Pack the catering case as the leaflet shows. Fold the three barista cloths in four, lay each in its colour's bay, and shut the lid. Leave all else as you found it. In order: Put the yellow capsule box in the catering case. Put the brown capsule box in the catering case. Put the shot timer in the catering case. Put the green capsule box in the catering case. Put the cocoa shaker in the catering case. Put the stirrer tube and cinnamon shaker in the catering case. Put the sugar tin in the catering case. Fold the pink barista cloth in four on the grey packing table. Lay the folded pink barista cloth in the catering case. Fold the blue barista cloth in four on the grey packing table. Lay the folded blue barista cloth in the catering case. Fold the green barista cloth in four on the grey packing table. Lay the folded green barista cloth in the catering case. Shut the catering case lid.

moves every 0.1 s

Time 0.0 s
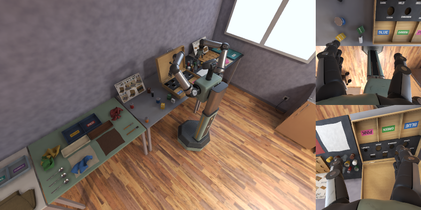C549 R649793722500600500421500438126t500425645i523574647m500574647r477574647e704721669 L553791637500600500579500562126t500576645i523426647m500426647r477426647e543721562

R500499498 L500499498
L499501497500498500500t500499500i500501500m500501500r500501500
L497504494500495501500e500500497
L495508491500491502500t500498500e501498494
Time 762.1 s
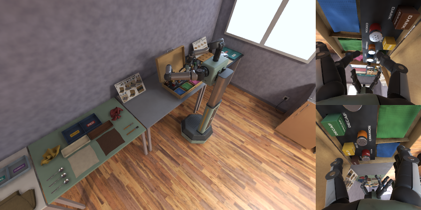C549 R598848714466590472567502425126t500425645i523574647m500573647r477574647e695765737 L560850677533589530433500574039t500529645i523401632m500473647r477397629e531764585

R496473502505500500500t500501500i500498500m500499500r500498500 L492493483499500502500
R494467503507500499500t500504500i500496500m500496500r500495500 L490492479498500502500
R493464504508500499500i500496499 L488493477498500502500
R494464504507501499500t500504499i500495499m500495499r500495499 L488494478498500503500
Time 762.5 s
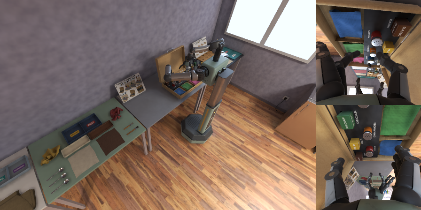C549 R596835716467592481566509426122t500429646i523569647m500569647r477569647e693757738 L555847669530591528433500574039t500529645i523401632m500473647r477397629e529761578

R494464505507501500500t500506499i500494499m500494499r500494499 L488494478498500503500
R493465505507500500500t500509500i500495500m500491500r500495500 L489494479498500502500
R493465505507500499500t500510500i500493500m500490500r500495500 L490495479498500502500
R492463506507500499500t500508500i500493500m500495500r500493500e485468497 L491495480498501503500
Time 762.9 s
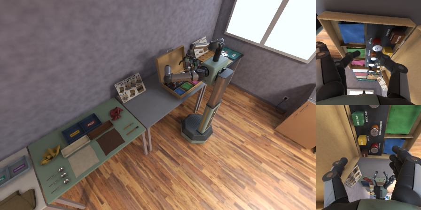C549 R592819719467594491566516427103t500438645i523562646m500559647r477563646e689748738 L550845659527593525433499574039t500529645i523401632m500473647r477397629e529759570

R491464508508501500500t500507500i500491500m500495500r500491500e487460495 L491496481498501502500
R491463510508501500500t500506499i500494500m500495500r500489500e487461493 L491496481498500502500
R492461509508501500500t500506499i500494500m500491500r500489500e488461491 L492496481498500502500
R491457509508502500500t500506499i500493500m500489500r500494500e488458488 L491495482498500502500
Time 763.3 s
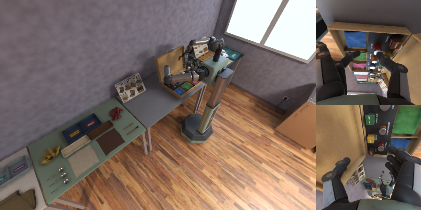C549 R588803723467594503565525428089t500445645i523554646m500552647r477550646e684731735 L546843651524594522433499575039t500529645i523401632m500473647r477397629e529757564

R490455511508502500500t500507500i500491500m500489500r500495500e488457485 L492497483
R489453513508502500500t500507500i500489500m500495500r500494500e488457482 L491498483499500501500
R487455514508501500500t500507500i500489500m500495500e487458479 L491498483499500502500
R487461514508501500500t500508500i500494500m500494500r500494500e485468480 L493499484499500502500
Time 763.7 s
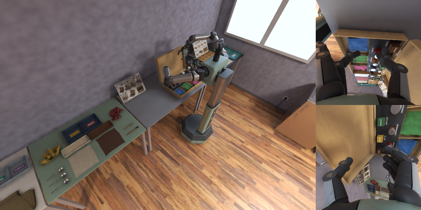C549 R582783729467593515563534430075t500452645i523542646m500544647r477545646e680712728 L541843644522595521433499575039t500529645i523401632m500473647r477397629e530755558

R486465514508502501500t500508500i500495500m500491500r500492500e484478483 L493498485498500501500
R486471513508502501500t500508500i500494500m500494500e482484484 L494498486498500501500
R485478515508502500500t500508500i500491500m500494500r500492500e481484483 L494498487499500502500
R486486516507502500500t500509500i500494500m500494500r500491500e481486483 L495499486499500502500
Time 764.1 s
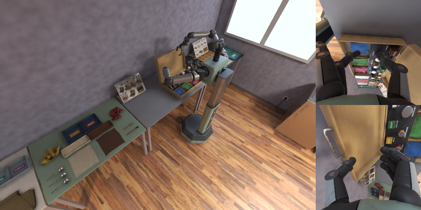C549 R575772736467591527561542433059t500460645i523535646m500536647r477537646e673703720 L538842638520596519433499575039t500529645i523401632m500473647r477397629e531755554

R485491517506502501500t500511500i500495500r500490500e482493487 L496499486
R485495517505501501500t500511500i500495500m500495500r500495500 L498500486499500501500
R484497520504501501500t500505500m500495500r500495500 L498499486499500501500
R483498523504501501500t500505500i500495500m500495500r500495500 L498499487499500501500
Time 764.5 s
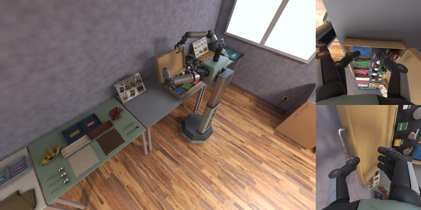C549 R567770744467588533559547434043t500470645i523530646m500531647r477529646e666702715 L536843631519597518433499574039t500529645i523401632m500473647r477397629e532754549

R484498521504501501500t500505500i500495500m500495500 L499499489499500501500
R486497517t500505500i500495500m500495500r500495500 L500499491499500501500
R491497512502500501500t500504500i500495500m500495500 L501499493499500501500
R495498508t500504499i500499500m500498500r500498500 L501499495
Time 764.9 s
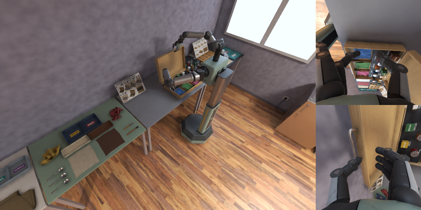C549 R560769751467587536559549436033t500474645i523525646m500525647r477524646e659704712 L536843628518597517433500574039t500529645i523401632m500473647r477397629e533754546

Rt500510497i500496499m500495499r500495499
R502499501t500501500i500498500m500498500r500499500
Rt500504500m500497500r500498500
Rt500496501m500500501r500501500
Rm500501500r500501500
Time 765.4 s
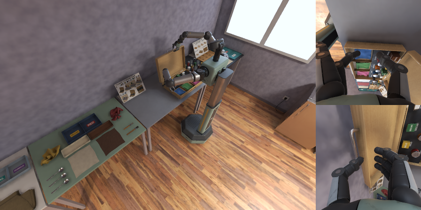C549 R560769752466587537559550436026t500479644i523523646m500522647r477522646e658704712 L536843627518597517433500574039t500529645i523401632m500473647r477397629e533754545

Rm500501500
hold
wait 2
R500500502
R498502505
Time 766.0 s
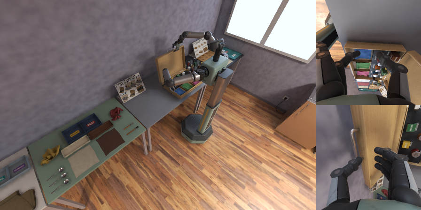C549 R560769752466587537558550436030t500476645i523523646m500523647r477523646e658705712 L536843627518597517433500574039t500529645i523401632m500473647r477397629e533754545

R494504508
R492506511
R491507512
R490507512
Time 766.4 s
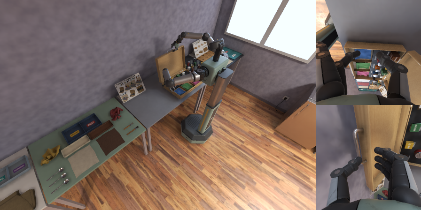C549 R555772756466587537559550436030t500475645i523523646m500523647r477523646e652708710 L535843627518597516433500574039t500529645i523401632m500473647r477397629e533754545

R491507513 L502498500
R491506513
R492507513
R492508513501501500500
